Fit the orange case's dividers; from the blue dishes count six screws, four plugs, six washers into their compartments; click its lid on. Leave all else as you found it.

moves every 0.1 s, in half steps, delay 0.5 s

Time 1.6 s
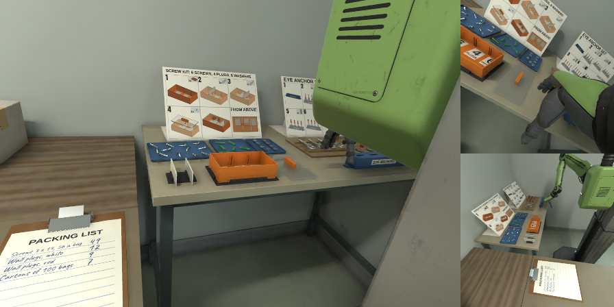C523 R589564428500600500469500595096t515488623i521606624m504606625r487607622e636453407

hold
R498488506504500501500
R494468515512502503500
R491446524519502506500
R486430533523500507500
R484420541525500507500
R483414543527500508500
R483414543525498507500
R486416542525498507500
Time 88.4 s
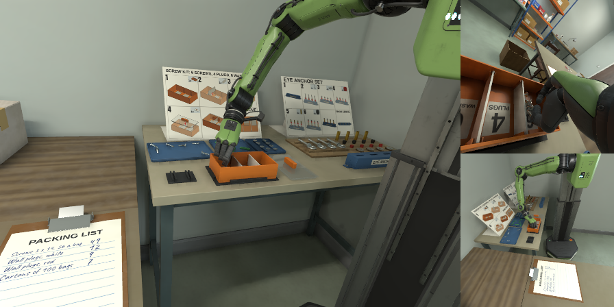C523 R505581425488598487486485402004t518532606i518558608m507545564r489543556e543474471

R506500608505526487500
R504508608511530490500m500500501
R503512607515534493500
R502514605517536494500
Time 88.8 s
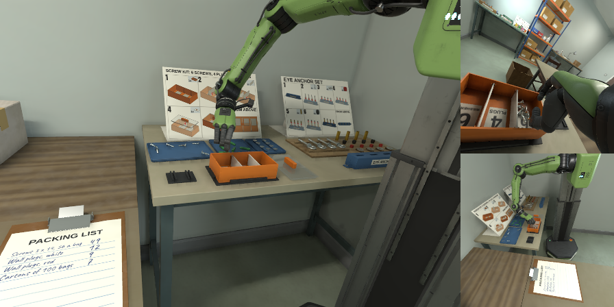C523 R505572430504596473494473404009t518530606i518564608m506543572r490541562e538471469

R504516604519538498500
R504520604521538501500
R505522601521538503500
R505522591522536505500
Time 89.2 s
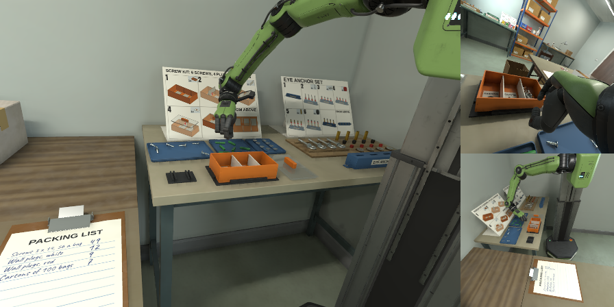C523 R506571453509596474475477406009t518530606i517565608m506543573r490540566e544474471

R504522580522532505500
R503518558519522502500
R501512539512514503500
R500506518507506501500
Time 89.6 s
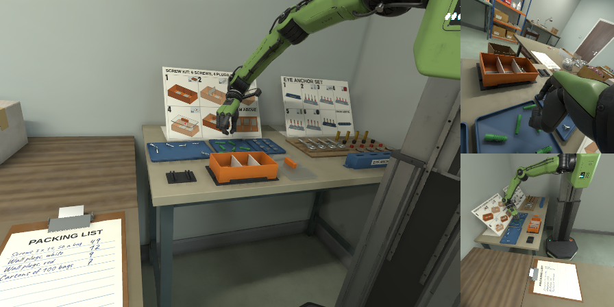C523 R507575476506599484450489414009t518530606i517565608m506543574r490540566e551478473

R501502506503502501500
hold
hold
hold
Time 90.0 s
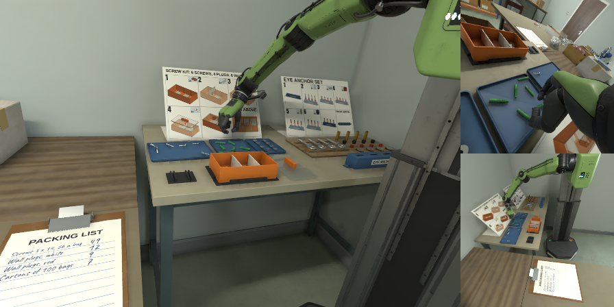C523 R508579493501600498432499426009t518530606i517565608m506543574r490540566e556482473

hold
R507520492503504501500
R516540486505508502500
R517546485506510504500
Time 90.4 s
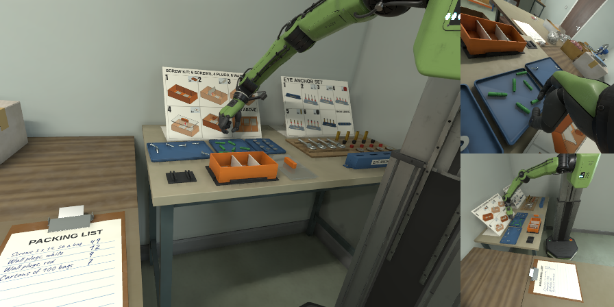C523 R508579496500600500430500428009t518530606i517565608m506543574r490540566e557483473

R512540492506510504500
R505530496506510504500
R502520499504508503500
R500510500
hold
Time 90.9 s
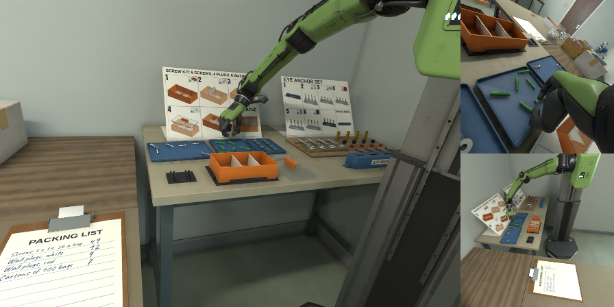C523 R510584494500600502428501430009t518530606i517565608m506543574r490540566e559484474

hold
R500502500500500500500t500505500i501495500
hold
hold
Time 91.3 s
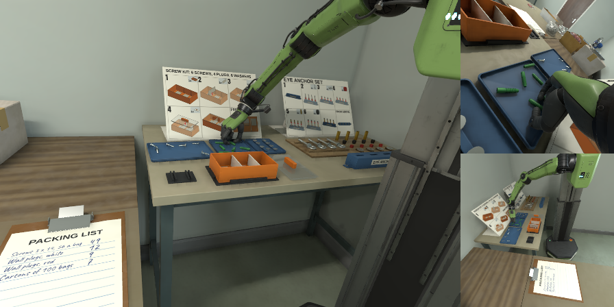C523 R511590493497600506424502436009t518530606i518565608m506543574r490540566e562488473

Ri500496501
Ri500496501
Rt500501500i500496501
Rt499502500i500495500
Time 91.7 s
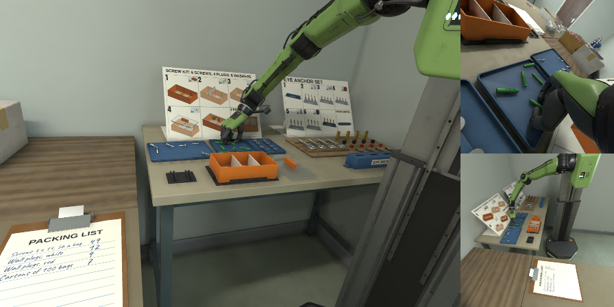C523 R511590493497600506423501436006t518532606i518562607m506543574r490540566e562488473

Rt500503500
Rt500500499i500499499
Rt501502498i501498498m500500499r500500499
Ri501497498m500500497r500500497
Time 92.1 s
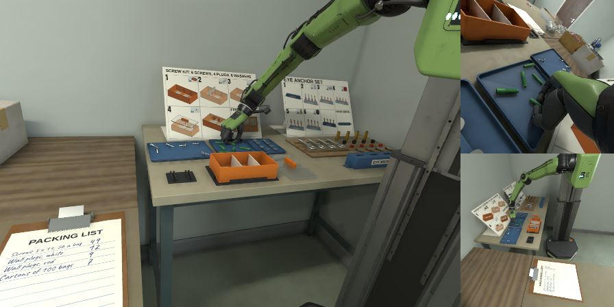C523 R511590493497600506423501436001t518535606i519558608m506543574r490540566e562488473

R503500501t500503498
Rt500503499i500497500m500500497r500500497
R501490497495498498500m500500497r500500497
R501470493485494496500m500500497r500501498
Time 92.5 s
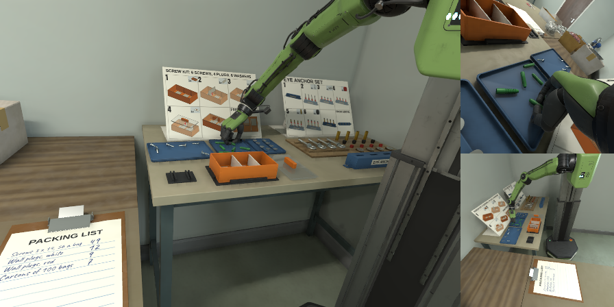C523 R511590493497600506423501436000t518535606i519556607m506543574r490540566e562488473

R498456477478492486500t500504499i500496498r500501498
R495452452477494473500i501495498m500501498r500501498
R470462437486494471500t501505498i501495497m500500497r500501498
R434478445505496482500t501506498i501494497r500501497
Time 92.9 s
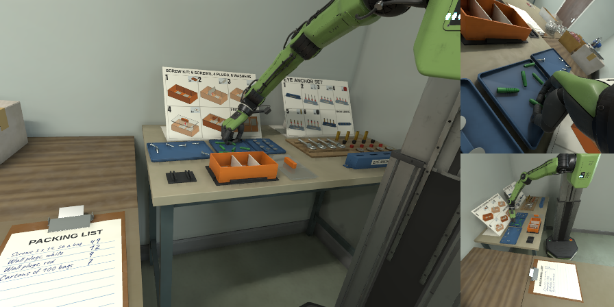C523 R511590493497600506423501436000t518536605i519555607m506543571r490540563e562488473

R405490458522498496500t501507497m500500497
R394496466532500507500r500501498
R397500473537502514500m500501498r500501498
R408502479540506519500
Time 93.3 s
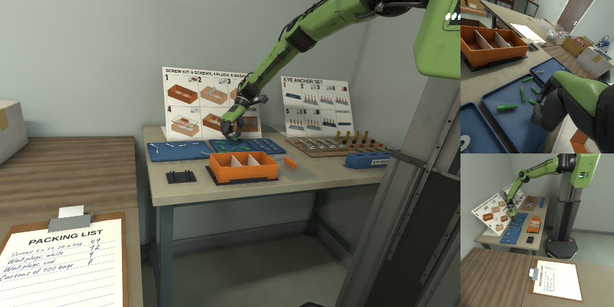C523 R510581484512599491427503432000t518536606i519555608m506544567r490541559e554480474

R424502483541510521500
R439500487539512522500
R457498489536514521500
R475496489536516521500
